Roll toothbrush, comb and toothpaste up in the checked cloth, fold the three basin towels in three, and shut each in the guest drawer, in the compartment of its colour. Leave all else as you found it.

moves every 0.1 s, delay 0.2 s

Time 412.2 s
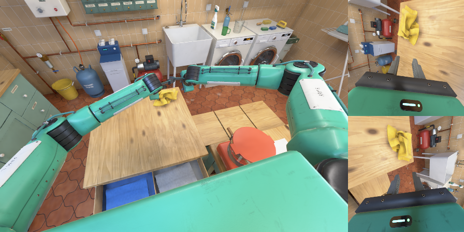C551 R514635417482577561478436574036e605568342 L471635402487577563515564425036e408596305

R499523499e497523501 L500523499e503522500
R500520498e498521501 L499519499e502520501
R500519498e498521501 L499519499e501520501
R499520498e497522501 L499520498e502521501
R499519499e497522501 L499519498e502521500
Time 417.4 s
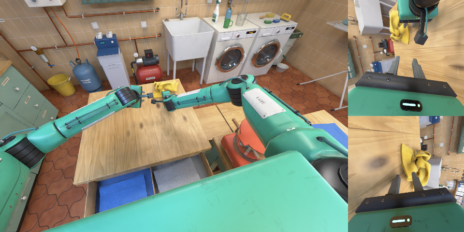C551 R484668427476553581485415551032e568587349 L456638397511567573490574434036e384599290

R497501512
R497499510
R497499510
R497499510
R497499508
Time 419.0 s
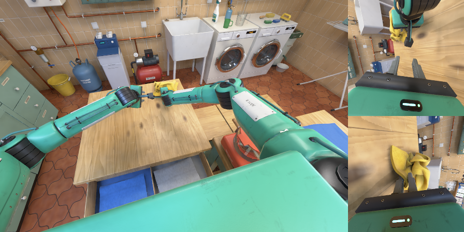C551 R480669439476553581485415551012e558590348 L456638396511567573490574434036e384599290

hold
hold
hold
R501499499500500500490
hold
hold
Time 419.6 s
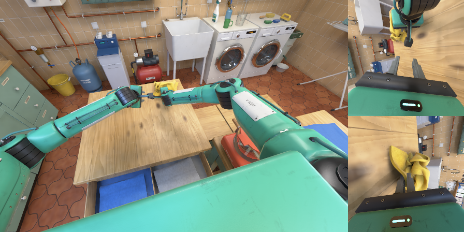C551 R480669439476553581485415551006e558590348 L456638396511567573490574434036e384599290

hold
hold
R500492497e498493502 L498498496
R501484495499500500500 L495498492499501500500
R501475493498500499500 L491497488499502500500
R502469491498500499500 L489496486499502500500
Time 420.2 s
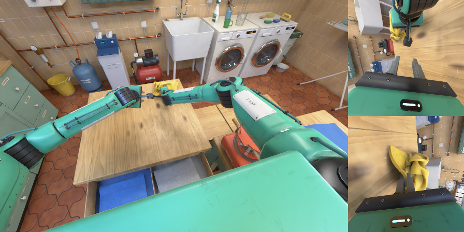C551 R480667438476553581485415551005e558589348 L456638396511567573490574434036e383598289

R501465490 L488495485499502500500
R502465490498500499500 L487495484498502500500
R501466490498500499500e508473504 L488495484498502499500
R501466489498500499500e509473503 L488495484498501498500
R502468485498500499500e510475502 L491493483495500494500
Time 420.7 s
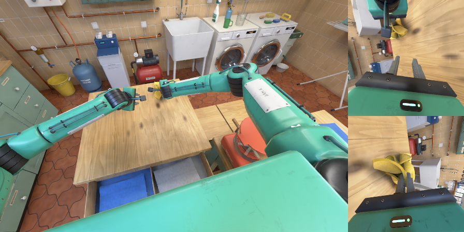C551 R481651434477556579484417554005e566576352 L449636388514569571487572432036e376596284

R504469481497500499500 L493491482493498490500
R504469479 L494488481492497487500
R504469479498500500500 L495489480490497486500
R504467478497500500500 L495487480490497486500
R504467478497500499500e510475498 L495487481491497486500e494497493
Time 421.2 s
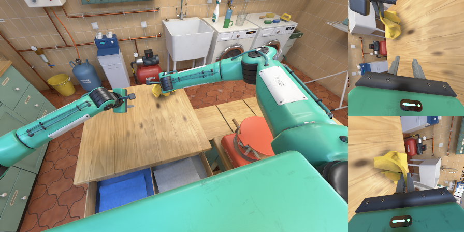C551 R482635425477559577483419557005e573563353 L445632379524574563500565424036e368594277

R504468479497500499500 L495487481491497486500e488495487
R503468479497500499500 L496487480491497486500
R503469479498500499500 L496487481491497486500
R503471479498500499500 L497488482491496485500
R503473479497500499500 L499487485492494485500
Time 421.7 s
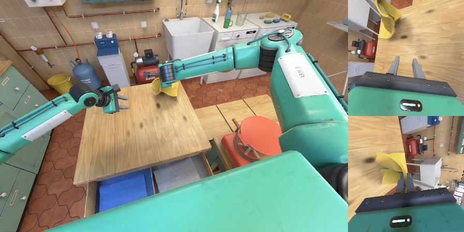C551 R484617414478563574482423561005e581550352 L442625369540575552520548415036e361591269

R503474479497500499500e506481496 L502487488493494486500
R503475479497500499500e504481496 L503487489493493486500
R502476479 L503487489494493486500
R502475479498500499500 L503488489494493486500
R502475479497500499500 L502487489493493486500
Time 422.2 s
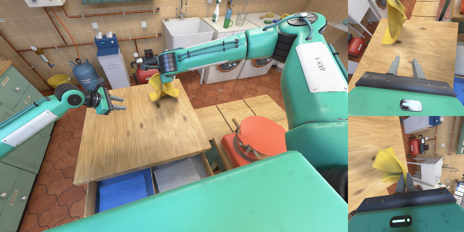C551 R486603403479567571481426564005e585540349 L442619362554569547541527413036e357591262

R503475480497500499500 L502487489493493486500
R503476481497500499500 L502487490494493487500
R502480483 L502490491495494489500
R501486487e500489497 L502492493496496492500
R501492493499500500500 L501496496498498496500
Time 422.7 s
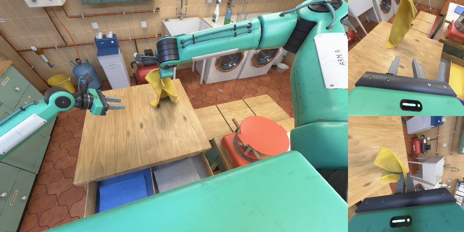C551 R487591393480570568480429567005e588532347 L443612357564560548556505418036e355593255

hold
hold
hold
hold
hold
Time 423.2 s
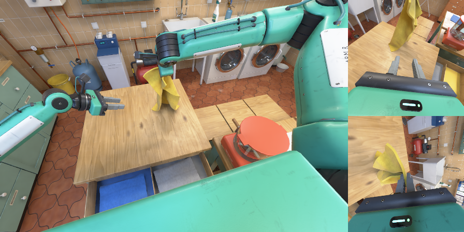C551 R487588390480571568480430568005e589529346 L443611356566557548559500419036e354593253

hold
L502499499
hold
hold
hold
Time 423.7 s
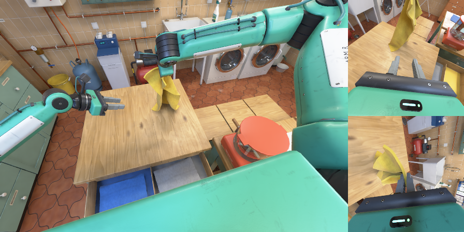C551 R487588390480571568480429568005e589529346 L443611356566557548559500419036e354593254

hold
hold
hold
hold
hold
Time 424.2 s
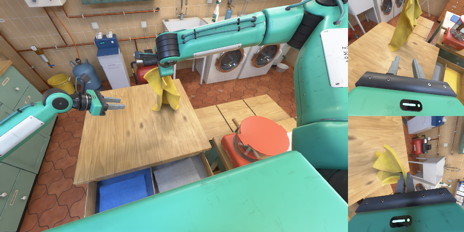C551 R487588390480571568480429568005e589529346 L443611356566557548559500419036e354593254

hold
hold
hold
hold
hold
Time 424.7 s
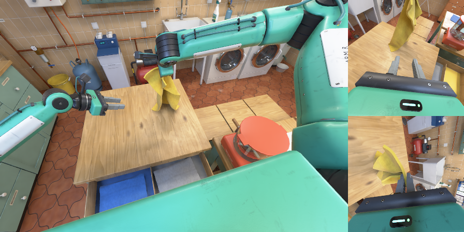C551 R487588390480571568480429568005e589529346 L443611356566557548559500419036e354593254

hold
hold
hold
hold
hold
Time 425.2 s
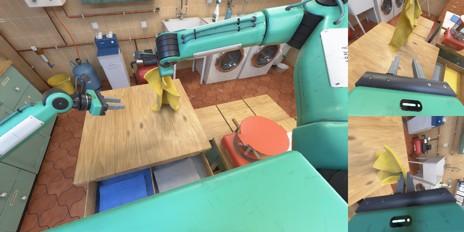C551 R487588390480571568480429568005e589529346 L443611356566557548559500419036e354593254

hold
hold
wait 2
L504492502500499502496
L508484506501499504500
L514475511501499508500
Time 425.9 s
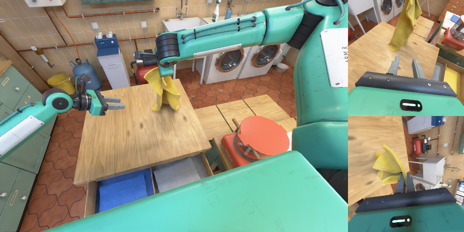C551 R487588390480571568480429568005e589529346 L443611356566558548559500419036e354593254

L517469515501499510500
L518465517501498511500
L518465517500498511500
L518465516501498511500e518471539
L517468515501498511500
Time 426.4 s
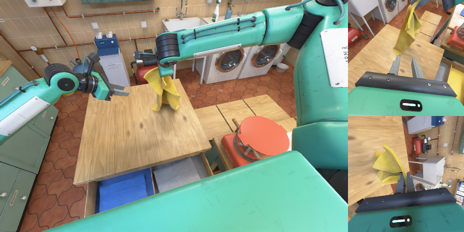C551 R487588390480571568480429568005e588529346 L451596364555567551560511421032e358586268

L518476514501498509500
L520487514501499506500
L520498513
L520507511
L517511510500499500500
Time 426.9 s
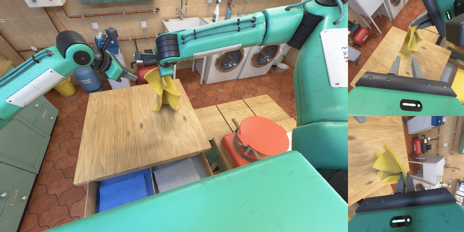C551 R487588390480571568480429568005e588529346 L461585372543573553560521422032e368574286

L514511509
L510510508
L508511507
L506511507
L506511507
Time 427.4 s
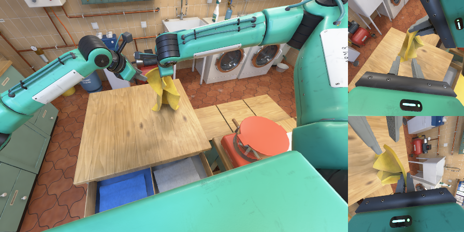C551 R487588390480571568480429568005e588529345 L468591378542574553560521423032e375576292

L505509505
L504506503
L502502501
hold
hold
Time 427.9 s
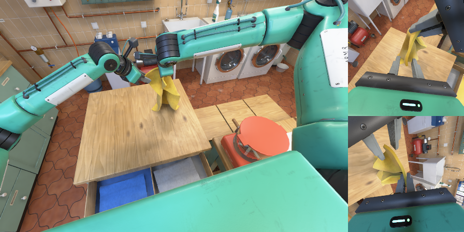C551 R487588390480571568480429568005e588529345 L471596382542574553560521423032e379579294

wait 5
L500499499500500500468
hold
hold
hold
hold
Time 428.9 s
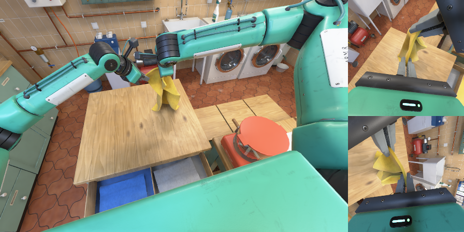C551 R487588390480571568480429568005e588529345 L471596382542574553560521423003e379579294

hold
hold
hold
hold
R500499499500500500525
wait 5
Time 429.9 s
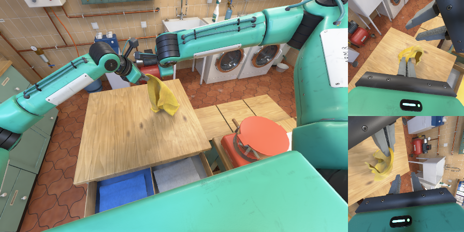C551 R487588390480571568480429568030e588529345 L471596382542574553560521423003e379579294

hold
hold
hold
R503494494 L497497499501501503500
R508488489 L494496499502501507500
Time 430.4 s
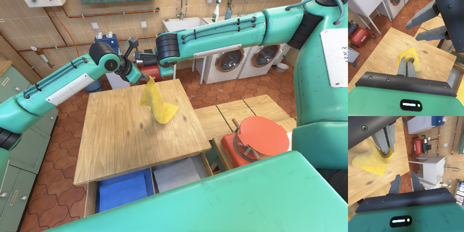C551 R487588390480571568480430568030e588529345 L471596382542574553560521423003e379579294

R513482484 L492494498503501511500
R517481481 L491493498503502514500
R519488482498499501500 L489492500503503516500
R520498485495497502500 L487491501504502516500
R521505488493496503500 L487491503504502516500
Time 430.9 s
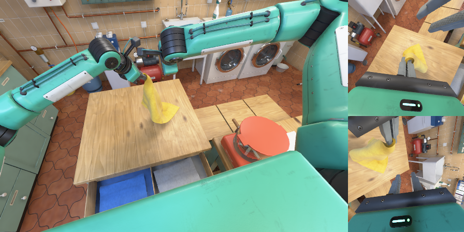C551 R492582385480571568480429568030e594526343 L468594382532577555554532423003e379574295

R521509489493496504500 L487491503503502516500e503479505
R521510489493496504500 L486490503504502516500
R521511488493496503500 L486490503504502516500
R521510487493496503500 L487490502504502515500
R521510487493496503500e528510484 L487490502504502515500
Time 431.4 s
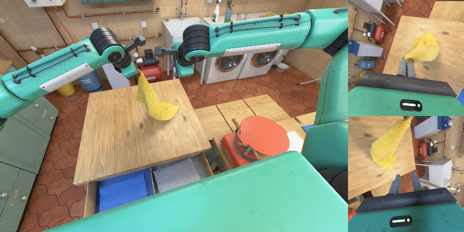C551 R503584378471576558479436574030e610531336 L460589384511580559539551423003e380563298

R521510488493496504500 L487489503504502516500
R519509489493496504500 L487489503503503516500
R515508492493496503500 L489492502501504515500
R509507494495497503500 L491493501499505514500
R503506496496498503500 L492495500496506514500
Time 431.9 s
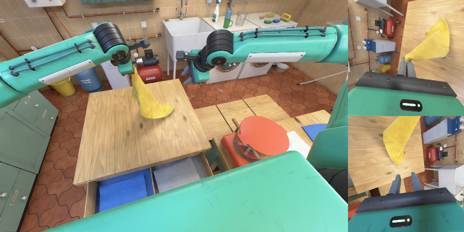C551 R514590373462581545478445580030e625538327 L453585386491576564518564426003e381555299

R501505497496498503500 L493495500495507514500
R501504497496498503500 L494496500495507514500
R501504497496498503500 L494496500495507513500
R501504497496498503500 L495496500495507513500
R501505496497498503500 L494495500495508513500e508486503
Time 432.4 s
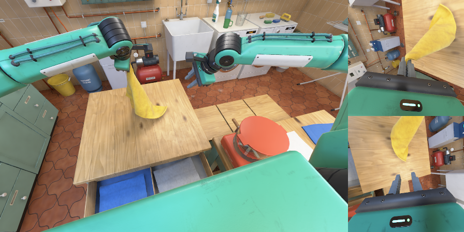C551 R517594371455582536477451584030e630542324 L450582387478576561492561421003e385548301

R501505497497498503500 L494495501495508514500
R501504497496498503500 L494495501495507514500
R501504497496498503500 L494496500495507513500
R500504497497498503500 L494496500495507513500
R500504497497498503500 L494495500495507513500
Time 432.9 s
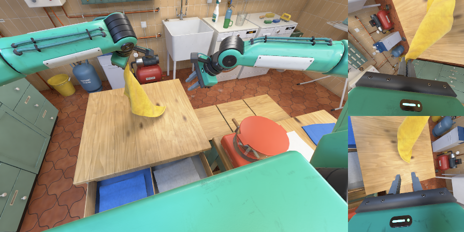C551 R518597370450582528476455586030e633545322 L447581388467575557467548419003e389541302

R501504497496498503500 L494495500495507514500
R501505497496498503500 L494495501495507514500
R501505497496498503500 L495495501495508513500
R501504497497498503500 L495495501495508513500
R501504497497498503500 L494494501495507513500
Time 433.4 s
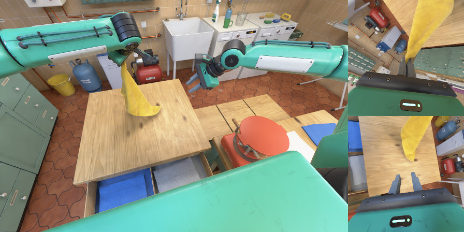C551 R518600369444580521475460588030e634547320 L444579389456571555447529420003e392536303

R501504497496498504500 L494495501495507514500
R501504497496498504500 L495495501496507513500
R501504497497498502500 L496495500497506511500
R500502497498499501500 L496496499497504508500
L497498498498502504500e504496501
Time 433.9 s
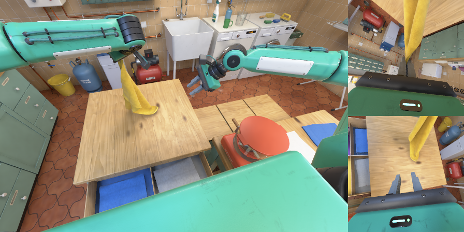C551 R519603369438577513475465590030e636550319 L441577391447564556432507427003e396531304

hold
hold
hold
L500499499
hold
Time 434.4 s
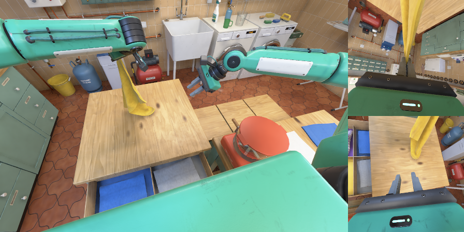C551 R520604368437577511474466590030e636551319 L440576391444562556429499430003e397529304

R499499498
hold
hold
hold
hold
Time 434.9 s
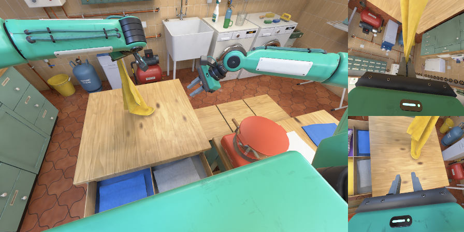C551 R519604368437577511474466590030e636551319 L441576391445562556429499430003e397529304

hold
hold
hold
hold
hold
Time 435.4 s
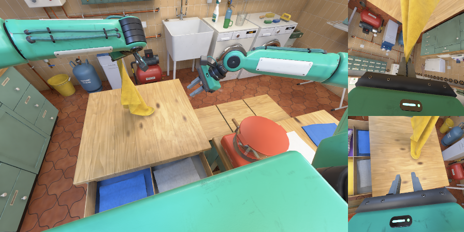C551 R519604368437577511474466590030e636551319 L441576391445562556429500430003e397529304

hold
hold
hold
hold
hold
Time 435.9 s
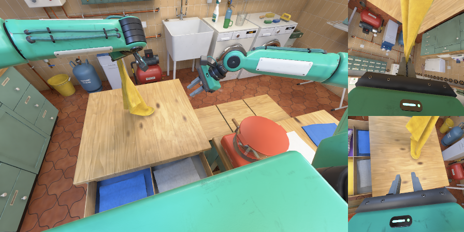C551 R520604368437577511474466590030e636551319 L441576391445562556429500430003e397529304

hold
hold
hold
hold
hold
